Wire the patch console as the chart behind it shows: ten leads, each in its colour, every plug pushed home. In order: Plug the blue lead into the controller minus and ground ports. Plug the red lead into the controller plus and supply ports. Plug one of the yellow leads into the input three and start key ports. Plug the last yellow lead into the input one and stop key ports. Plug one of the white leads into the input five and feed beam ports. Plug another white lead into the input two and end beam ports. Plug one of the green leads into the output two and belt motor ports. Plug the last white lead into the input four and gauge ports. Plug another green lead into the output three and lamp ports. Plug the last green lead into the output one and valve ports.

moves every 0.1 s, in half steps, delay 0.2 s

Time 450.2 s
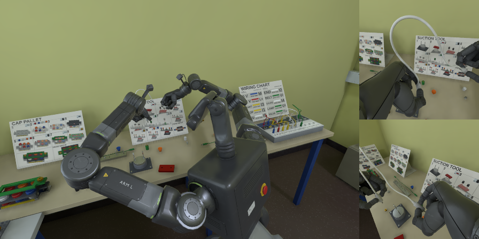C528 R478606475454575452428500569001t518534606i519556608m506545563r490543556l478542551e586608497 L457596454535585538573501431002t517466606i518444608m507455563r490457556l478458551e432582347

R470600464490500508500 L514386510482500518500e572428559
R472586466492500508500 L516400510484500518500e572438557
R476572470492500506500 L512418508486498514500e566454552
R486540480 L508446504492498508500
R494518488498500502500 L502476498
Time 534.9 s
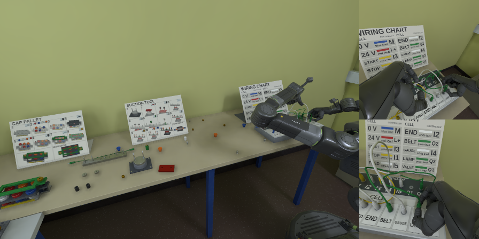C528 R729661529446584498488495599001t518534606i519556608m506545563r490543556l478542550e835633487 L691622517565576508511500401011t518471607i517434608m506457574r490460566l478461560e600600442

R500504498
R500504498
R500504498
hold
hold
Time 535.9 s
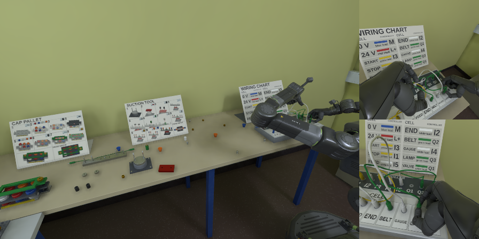C528 R728663529446584498488495599001t518534606i519556609m506545563r490543556l478542550e835634487 L691622517565576508511500401011t518471607i517434608m506457574r490460566l478461560e600600442

R500506498
R500506498
R500508498
R500508498
R500508498
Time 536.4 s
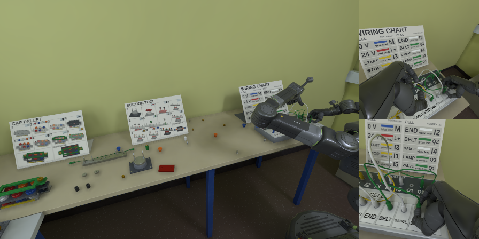C528 R728664529446584498488495599001t519534606i518556608m506545563r490543556l478542550e835634487 L691622517565576508511500401011t518471607i517434608m506457574r490460566l478461560e600601442

R500504498
hold
hold
R500500498t499505498i501494497
R500496498498502502500t499500500i500499500
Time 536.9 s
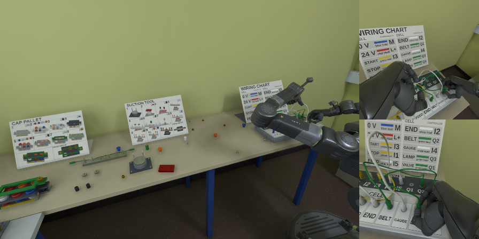C528 R728665529446584498488495599001t519534606i519556608m506545563r490543556l478542550e835635487 L691622517565576508511500401011t518471607i517434608m506457574r490460566l478461560e600601442

R500490498494502506500t500499500i500501500
R502482498490500510500t501498500i500502500
R502476498492500508500t501497499i500502499
R500476498t501497499i500503499
R498486496t499498500i499505500m500499503r500499502l500499501
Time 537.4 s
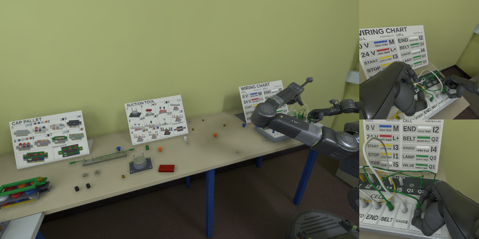C528 R729663529442581494489499599004t519532607i518558609m506545563r490543556l478542550e835634486 L691622517565576508511500401011t518471607i517434608m506457574r490460566l478461560e600601442

R500494498t499500500m500500506r500497503l501498505
Rm500498507r500499505l500499504
Rt499501500m500500506r500499504l501498506
Rt499502500i501496499m500500506r500499507l501499506
R500498498500500498500t499505500i501494499
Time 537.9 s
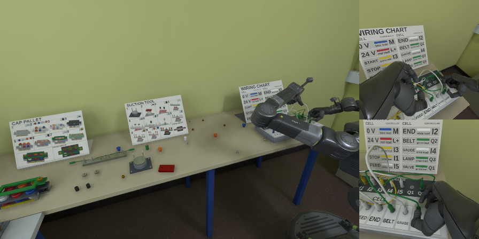C528 R728661529441581494489500599007t518530606i518563608m506543570r490541560l478540555e836633486 L691622517565576508511500401011t518471607i517434608m506457574r490460566l478461560e600600442

hold
R498498498i500495500
Ri500495500
R500502498t500502500i500495500
R500506498i501495500
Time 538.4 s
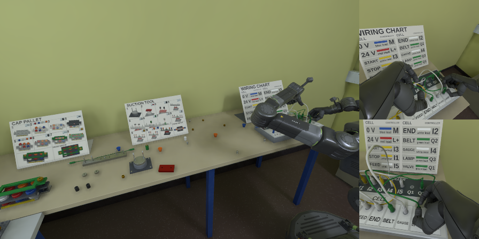C528 R728661529442581494489500599000t517535606i518556608m506544574r490540566l479539560e835633487 L691622517565576508511500401011t518471607i517434608m506457574r490460566l478461560e600600442

R500510498t500499500i500499500
R500512498t500502498i501496497m500500499r500500499l500500499
R502516498t500507496i501493495m500500497r500500497l500500497
R502520498t501510496i502491495
R500522498t500509496m500500497r500500497l501500497
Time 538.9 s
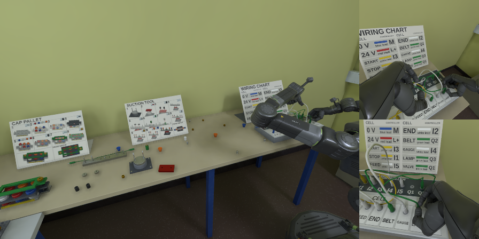C528 R728661529442581494489499599000t518535605i519554607m506544574r490540565l479539560e835634487 L691622517565576508511500401011t518471607i517434608m506457574r490460566l478461560e600600442

R500526498m500500497r500500497l501501497e500502500
R500524496m500500497e500502500
R500522496m500500497r500500497l500500498
Rm500500497r500500497l500500498
hold
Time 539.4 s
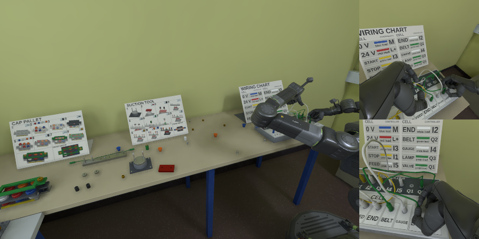C528 R729663529441581495489499599000t520535605i520554607m507544569r491540561l479540555e836634486 L691622517565576508511500401011t518471607i517434608m506457574r490460566l478461560e600601442

R500522496496500498500m500500497r499501498l500501498
hold
hold
R498518496t499507498i500493497m500501499r500501499l500500499 L502490498
R498514496t500502499i500497499m500501500r501500500l501500500 L502484496
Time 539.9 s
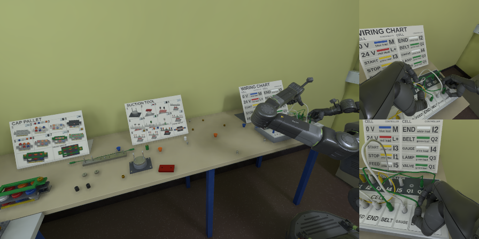C528 R729663529441581494489499599000t520535605i520554607m507544565r490540557l478541552e836634486 L691622517565576508511500401011t518471607i517434608m506457574r490460566l478461560e600601442

R498510496t500499500i500501500m500500501l500500501 L502480494500498500500e504484496
R500504496t500498500r500499501l500500501 L502480494
R500498496t500497501i500502501 L502480494500498500500
R500492496t500496501i500503501 L502482494
R508484498t500493502i500509501m500500501r500500501l501499501 L502480492500498500500
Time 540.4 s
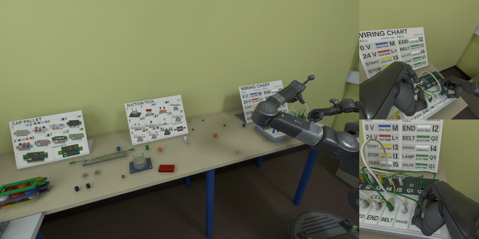C528 R729663529442581493489501599000t520534604i520554606m507544565r490540558l478541553e835633486 L692618516565576508513500401011t518471607i517434608m506457574r490460566l478461560e601598442

R518476498t499495501i499510501m500499505r500500503l500500502 L502480492
R528468490t498498501i498508501m500500506r500499504l500500502 L502482492500498500500
R536460480m500500506r500500506l500500502 L502482494
R544452470t499500500i498501500m500500504r500501504 L504482494500498500500
R550444462m500500503r500501503l500500502 L502482494
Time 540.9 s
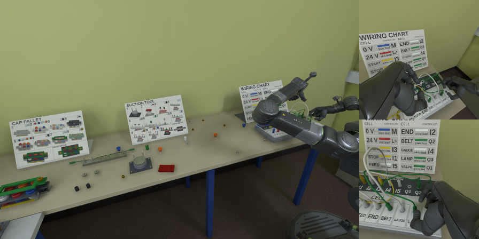C528 R733658527442581493489501599011t518528606i519565608m507543570r490539561l478540555e838631484 L692614515565576509514500401011t518471607i517434608m506457574r490460566l478461560e601596441

R556438460 L502482494500498502500
R560430460r500500502l500500502 L502482494
R558424460500498500500 L502480494500498500500
R544422464l501499503 L500482494
R500424476498496502500l501499502 L500482494500498500500
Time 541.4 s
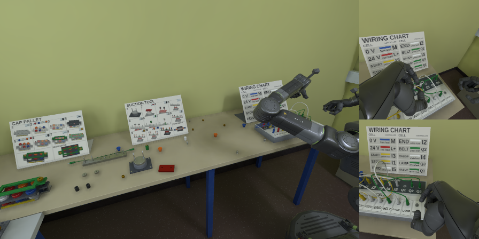C528 R747642518442581494490500599011t518528606i517566608m507543574r490540566l478540557e849624471 L693609514564576510515500401011t518471607i517434608m506457574r490460566l478461560e602594441

R452434488498494504500 L500482494500498500500
R418448501498492504500 L500482496500498500500
R406458507498494504500e431472586 L500482494500498500500
R402462509500494506500 L502480492e504486494
R406464509500494506500 L502480492502498500500
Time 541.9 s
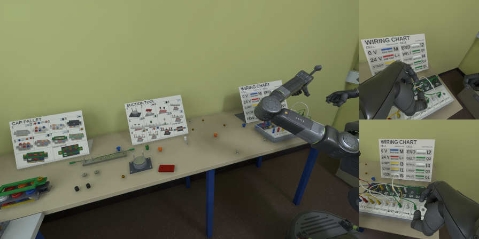C528 R739625514440579490485501599011t518528606i517566608m507543574r490540566l479539560e845619476 L693605513564576511517500402011t518471607i517434608m506457574r490460566l478461560e603592441

R420468507500496506500 L502480492502498500500
R438476504500498504500 L502484494500498500500
R466486502 L502488496
R488494500
hold
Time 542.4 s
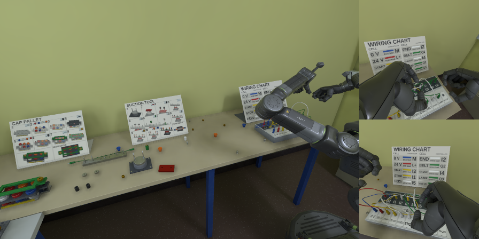C528 R718618517438577487481501598011t518528606i517566608m507543574r490540566l479539560e827613493 L693600512564576513519500402011t518471607i517434608m506457574r490460566l478461560e604589440

hold
hold
hold
B500502501
B501508503
B501517506
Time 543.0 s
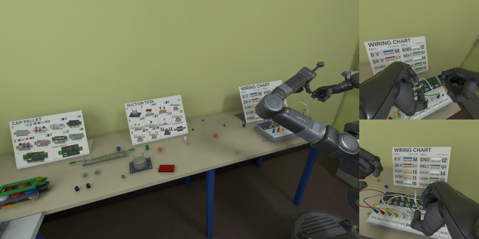C528 R718618517437577488481501598011t518528606i517566608m507543574r490540566l479539560e825612494 L694600512563576513519500402011t518471607i517434608m506457574r490460566l478461560e604589440

B502526510
B503535514
B503543517
B503550520
B503556522
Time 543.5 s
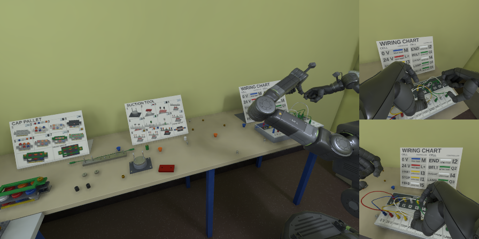C528 R701618515438577485478501598011t518528606i517566608m507543574r490540566l479539560e812612496 L677600509563576515523500403011t518471607i517434608m506457574r490460566l478461560e593589435

B504560524
B504564525
B504567526
B504569527
B504569527
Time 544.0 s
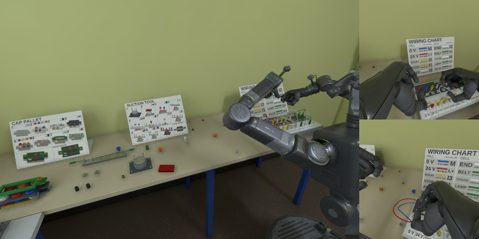C528 R660618507439577480470501595011t518528606i517566608m507543574r490540566l479539560e774612498 L637600499561576520531500405011t518471607i517434608m506457574r490460566l478461560e560589419

B504569527
B504567526
B503563525
B503558523
B503552521
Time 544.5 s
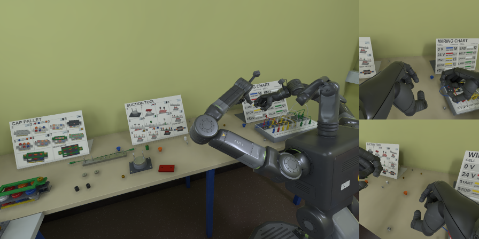C528 R613618494442577474460501592011t518528606i517566608m507543574r490540566l479539560e728612496 L591600484559576526540500408011t518471607i517434608m506457574r490460566l478461560e523589397

B503545518
B503538515
B503530512
B502522509
B501513505
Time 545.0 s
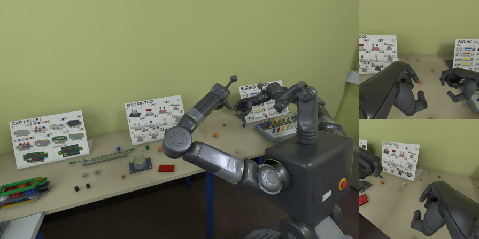C528 R582618482444577470454501589011t518528606i517566608m507543574r490540566l479539560e695612491 L561600470557576530546500411011t518471607i517434608m506457574r490460566l478461560e497589378

B501505502
B503505503
B507513506
B512522509
B516531513
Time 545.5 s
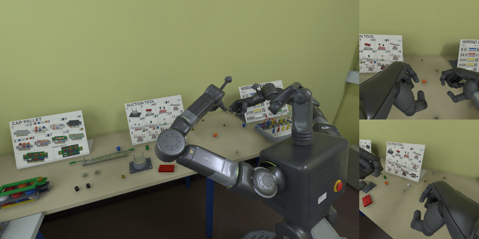C528 R576618480444577469453500588011t518528606i517566608m507543574r490540566l479539560e686612490 L555600468556577531548501412011t518471607i517434608m506457574r490460566l478461560e491589373

B520538517
B523544520
B525550522
B527555523
B530559525
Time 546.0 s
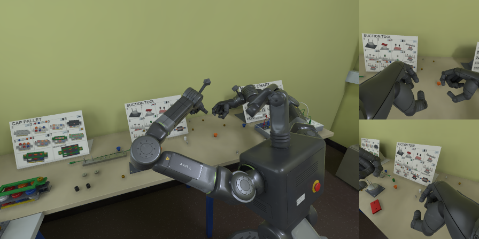C528 R547618476446577466448501585011t518528606i517566608m507543574r490540566l479539560e659612493 L526600463555576534553500415011t518471607i517434608m506457574r490460566l478461560e471589365

B531561527
B532562528
B532563528
B532563528
B531561527
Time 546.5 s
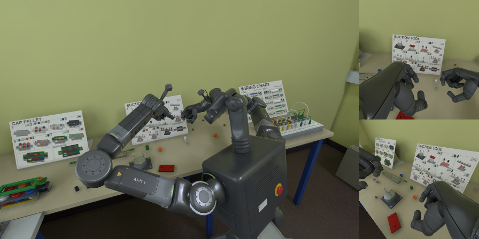C528 R501618467449577461440501580011t518528606i517566608m507543574r490540566l479539560e613612494 L482600451551576540561500421011t518471607i517434608m506457574r490460566l478461560e438589349

B529557525
B527554523
B525548521
B522541519
B518535516
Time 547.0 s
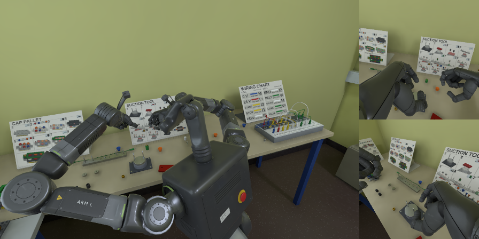C528 R458618453453577456432501574011t518528606i517566608m507543574r490540566l479539560e566612491 L440600436547576544568500427011t518471607i517434608m506457574r490460566l478461560e405589329

B514528512
B510519508
B506511505
hold
hold
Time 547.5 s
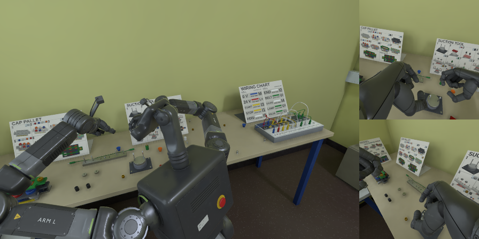C528 R437618444456577454429501570011t518528606i517566608m507543574r490540566l479539560e540612487 L419600426545576547571500430011t518471607i517434608m506457574r490460566l478461560e388589318

hold
hold
hold
R494512514504504494500t499495500i499504500 L496500488t499505500i499496500
R488524530508510488500i499505500 L494502476
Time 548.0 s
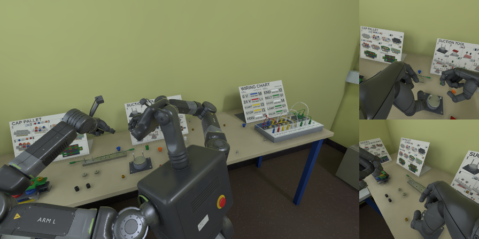C528 R437618444455577454429501570011t518528606i517566608m507543574r490540566l479539560e538612487 L420600426545576547572500430011t518471607i517434608m506457574r490460566l478461560e387589317

R480536546512516482500 L490504466
R474544554516520476500i500502500 L484506460t500502500
R472550560518520474500 L482508456
R472552560518520474500 L484508456
R474552560516520476500 L486506458
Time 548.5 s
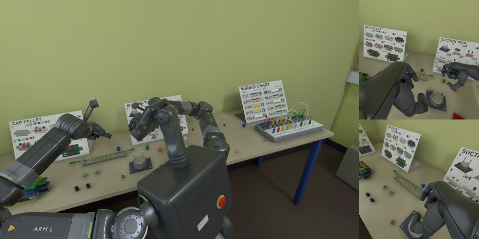C528 R432627455463587466438504578019t517523606i517571608m507544574r490540566l479539560e533612487 L416602419545576547572501430018t517476607i517430608m506457574r490460566l478461560e386592311

R474550560516520476500 L484506458
R474550560518520476500 L484508458
R472552560518522474500 L484508456
R472552560518522474500 L486506458
R472552560518520476500 L486506458e512520462
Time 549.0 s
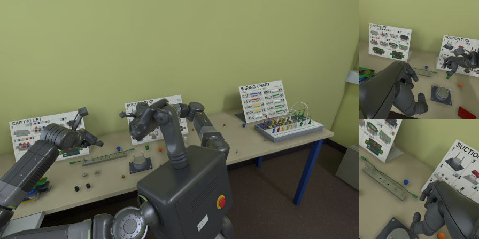C528 R426642473481597485454505589019t517523606i517571608m507544574r490540566l479539560e521611485 L411604408545576547572500430018t517477607i517430608m506457574r490460566l478461560e387599300

R472556560516518480500 L484506458e514520460
R474560558512514482500 L486506458
R480560550508510488500 L486508458
R484558542 L486508460
R488550534 L488504466
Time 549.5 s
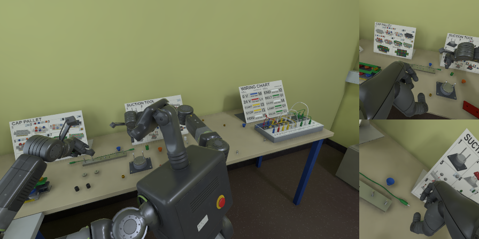C528 R419657489500600499469501595019t517523606i517571608m507544574r490540566l479539560e506612481 L406607397545576547572501430018t517477607i517430608m506457574r490460566l478461560e390605289

R492538526502500502500 L492502474
R498520514 L498500486
hold
hold
L502498500
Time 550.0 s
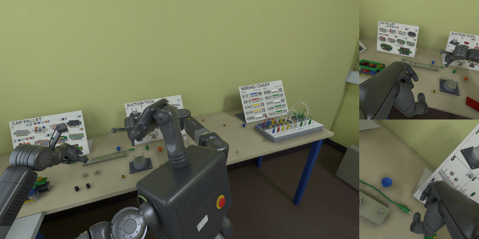C528 R416667496501600500471500596019t517523606i517571608m507544574r490540566l479539560e503618480 L403608390545576547572500430018t517477607i517430608m506457574r490460566l478461560e393611282

hold
hold
R494518494500502500500t500505500i500495500
R486540490t500503500i500497499r500500499
R484552488500502500500t500501500i500498500
R490548494i500499500
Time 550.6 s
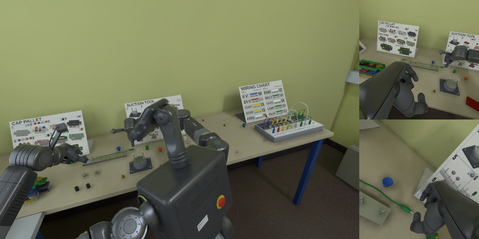C528 R415670495501600500471500596016t517525606i517568608m507544574r490540566l479539560e503619480 L403608390545576547572500430018t517477607i517430608m506457574r490460566l478461560e393611282

R498538496t501503499i501495499m500500498r500500498l500500498
R502526498t500503500i500498500m500500501r499500500l500499500
R502514500t500503499i500497499m499500500l500500499
R502508500t500500501i500501501m500500501l500500501
R502504500r500500501
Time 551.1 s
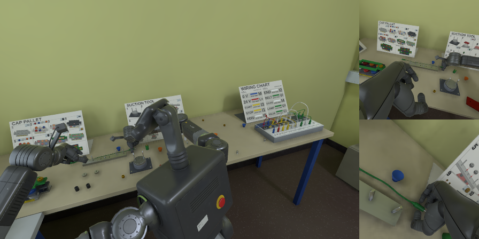C528 R413681494500600500472500596011t517528606i518565607m506543574r490540565l479539559e499625478 L403608390545576547572500430018t517477607i517430608m506457574r490460566l478461560e393611282

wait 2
R502500500t500502500i500498501
Rt500505500i500496501
hold
Ri500495500
R504500498t500502500i500495500 L504496500
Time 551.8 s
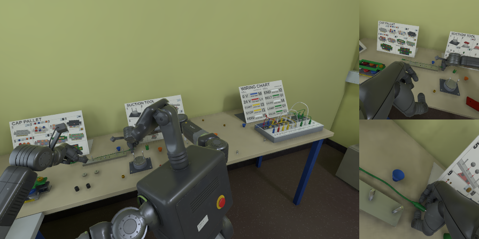C528 R413681494500600500472500596008t517530606i518563608m507543574r490540566l479539559e499625478 L403608390545576547572500430018t517477607i517430608m506457574r490460566l478461560e393611282

Rt500502500
Rt500502500
Rt500500499i500499499
Rt501502498i501497498m500500497r500500497l500500498
Ri501496498l501500497
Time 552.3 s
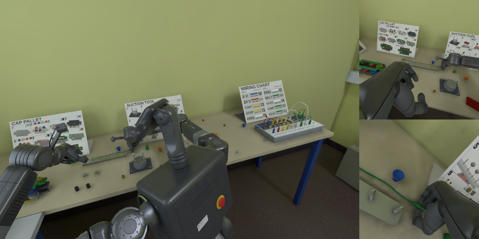C528 R413681494500600500472500596002t517534607i518558608m507543574r490540566l479539559e499625478 L403608390545576547572500430018t517477607i517430608m506457574r490460566l478461560e393611282

Rt501504498i501495499m500500497r500500497
Rm500500497r500500497l501501497
Rm500500497r500500497
Rt500504499m500500497l500500498
Ri500495498m500500497r500500497l500500498
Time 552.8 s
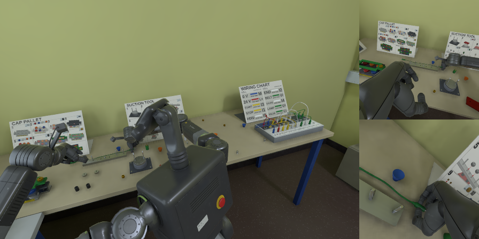C528 R413681494500600500472500596001t518534606i519557607m507544570r490540563l479539556e499625478 L403608390545576547572500430018t517477607i517430608m506457574r490460566l478461560e393611282

R502494500m500500497l500500498 L500500508
R502486500 L498502516500498500500
R502476500m500500497r500501498l500501498 L494504524
R504468500 L494506528
R504456500500500502500 L492506530
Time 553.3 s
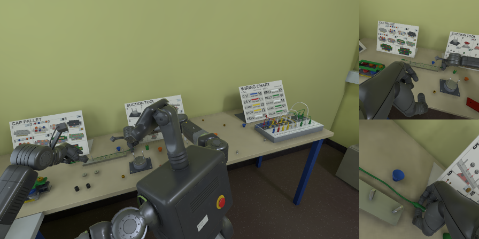C528 R413680494501600500472500596001t518534606i519556608m507544565r490540559l478540553e499624478 L403609393545576547572500431018t517477607i517430608m506457574r490460566l478461560e392610284

R502440500502500506500i501496498m500501499r500501499l500501499 L494506532
R502418500506498510500 L492506532
R504400500508498514500 L492508530
R504390500508498516500m500501500r500502499 L494510528
R504388500506498516500 L494510528e494488518
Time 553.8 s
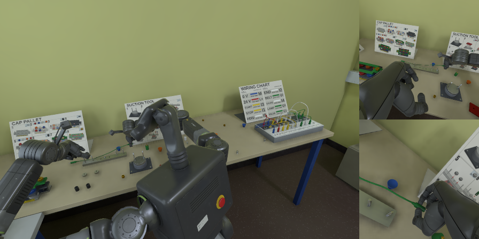C528 R413664494496600503471496596001t518534606i519556608m507544563r490541557l478542551e503616479 L400611401545576547572500431018t517477607i517430608m506457574r490460566l478461560e389608290

R504390500506496514500 L492510530
R502390500508496514500 L492512530
R502392500508498516500 L494514528
R504392500508498516500 L494516526
R504392500508498516500 L494516526
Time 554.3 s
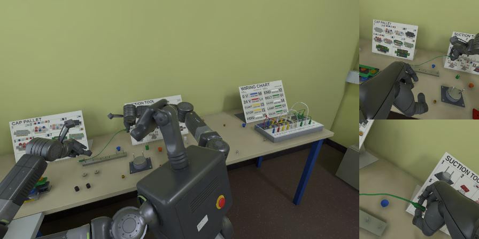C528 R413638494483598509470486594002t518534606i519556608m507545563r490543556l478542551e507606480 L398614408545576547572500431018t517477607i517430608m506457574r490460566l478461560e387606294

R504390502508498516500 L494516528
R504392502508496516500 L494514528
R504392500508496516500 L494514526
R504392500508498516500 L494516526
R504390498508498516500 L492516526
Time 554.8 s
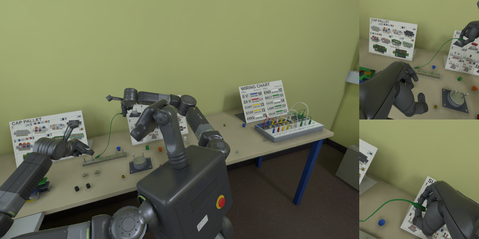C528 R412610495469594516471475592002t517534606i519556608m507545563r490543556l478542551e510596477 L395619415545576547572500431018t517477607i517430608m506457574r490460566l478461560e385606300

R504390496506496516500 L492516526
R504392492504492516500 L494514526
R508396482498486514500 L494514528
R510402472490482514500 L492516528
R512426462484478510500 L494514526
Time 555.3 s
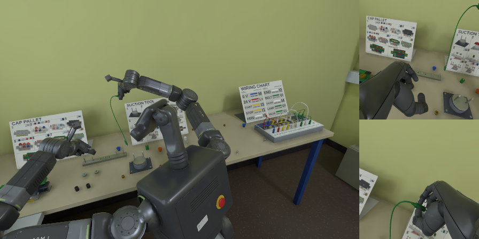C528 R412582494456588520472466589001t517534606i519556608m507545563r490543556l478542551e510586473 L393623422545576547572500431018t517477607i517430608m506457574r490460566l478461560e383606306

R512448456478474508500 L494516526
R512472454476472504500 L494516528
R512484456476472502500 L492516528
R512490456474472500500 L494514526e496498526
R512490454474470500500 L494514526e498492526
